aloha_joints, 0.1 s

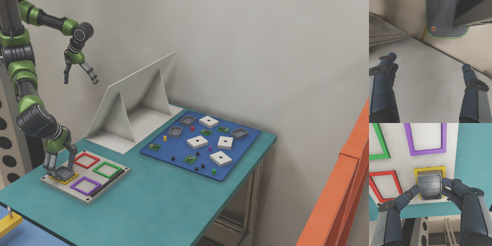R joints 59 -17 100 33 -105 58, 244 -386 900, 0 -2 -100, -43 -90 2, 42, tips 0 -30 145, 12 29 146, -12 29 147. L joints -4 -49 124 0 -108 -1, 99 220 945, 12 -1 -99, -99 9 -12, 126, tips 0 75 145, 12 -74 147, -12 -74 147. Torso joints 832. Base. Camera 754 -1384 1695, -9 86 -50, 99 11 1
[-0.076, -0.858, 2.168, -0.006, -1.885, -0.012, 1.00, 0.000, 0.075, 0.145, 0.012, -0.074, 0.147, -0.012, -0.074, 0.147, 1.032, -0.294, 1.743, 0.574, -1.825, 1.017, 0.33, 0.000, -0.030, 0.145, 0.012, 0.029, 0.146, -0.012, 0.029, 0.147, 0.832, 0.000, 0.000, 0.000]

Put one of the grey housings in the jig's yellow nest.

[-0.076, -0.857, 2.168, -0.006, -1.885, -0.012, 1.00, 0.000, 0.075, 0.145, 0.012, -0.074, 0.147, -0.012, -0.074, 0.147, 1.032, -0.292, 1.729, 0.573, -1.814, 1.010, 0.21, 0.000, -0.022, 0.144, 0.012, 0.022, 0.145, -0.012, 0.023, 0.145, 0.832, 0.000, 0.000, 0.000]
